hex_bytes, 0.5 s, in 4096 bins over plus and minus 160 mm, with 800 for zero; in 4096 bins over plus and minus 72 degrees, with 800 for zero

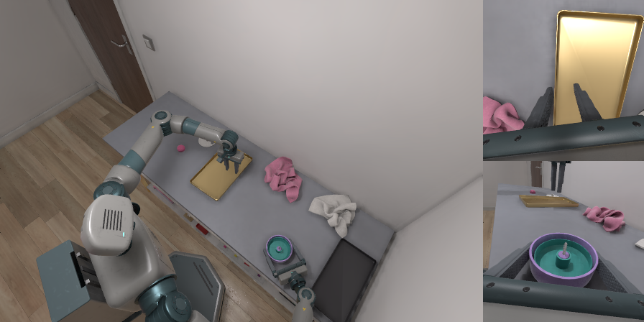R 157 1255 348, -33 31 89, 94 0 35, 123. L -69 1189 749, 0 100 0, -91 1 41, 44. Base. Camera 1283, -1 83 56, 100 1 0

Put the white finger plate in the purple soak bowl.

8027FF8048008008002004CEC90824800800800A73800800800
